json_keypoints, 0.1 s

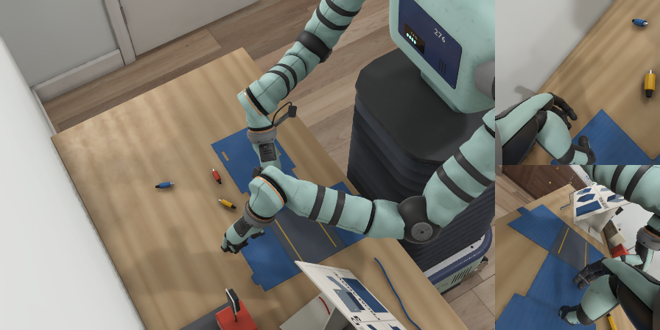R 433 -52 785, 0 -1 -100, 34 94 -1, 39, tips 13 14 104, 17 67 105, 4 65 105. L 566 59 792, -17 0 -98, -98 0 17, 18, tips 13 -18 90, 14 -60 91, 5 -37 62. Base. Camera 789 635 2042, -22 -50 -84, -88 48 -6
{"right": {"points": [433.6, -51.6, 904.5, 423.2, -80.1, 784.7, 443.6, -24.5, 784.4], "thumb": [12.9, 14.2, 103.9], "index": [17.4, 66.7, 105.5], "middle": [3.6, 65.5, 105.3]}, "left": {"points": [586.7, 58.8, 910.1, 546.9, 59.3, 795.3, 584.5, 59.3, 788.7], "thumb": [13.4, -17.6, 89.9], "index": [14.0, -60.1, 90.7], "middle": [5.2, -36.7, 61.6]}, "base": [0.0, 0.0, 0.000]}

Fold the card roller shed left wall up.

{"right": {"points": [433.7, -51.4, 904.0, 423.3, -79.9, 784.2, 443.5, -24.0, 783.9], "thumb": [12.7, 13.4, 104.5], "index": [17.4, 65.7, 105.5], "middle": [3.6, 65.3, 105.5]}, "left": {"points": [586.8, 58.8, 910.4, 545.2, 59.0, 795.8, 587.3, 59.0, 788.5], "thumb": [13.0, -14.9, 90.3], "index": [13.7, -63.8, 91.0], "middle": [5.2, -36.5, 63.2]}}
